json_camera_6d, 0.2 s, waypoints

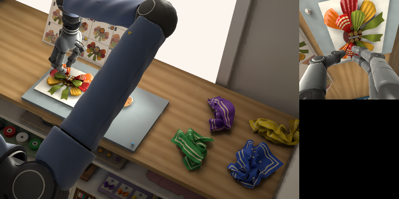R -336 -136 1928, -23 67 71, -66 43 -62, 18, tips 0 -22 176, 15 16 179, -15 20 177. Camera 1416, 8 -68 -73
{"arm": {"position": [-0.336, -0.136, 1.928], "rotation": [0.714, 0.613, -0.339, -0.660, 0.426, -0.619], "gripper": 0.018, "thumb": [0.000, -0.022, 0.176], "index": [0.015, 0.016, 0.179], "middle": [-0.015, 0.020, 0.177]}}

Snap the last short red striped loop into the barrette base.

{"arm": {"position": [-0.336, -0.136, 1.928], "rotation": [0.714, 0.613, -0.339, -0.660, 0.426, -0.619], "gripper": 0.019, "thumb": [0.000, -0.024, 0.176], "index": [0.015, 0.017, 0.179], "middle": [-0.015, 0.020, 0.179]}}
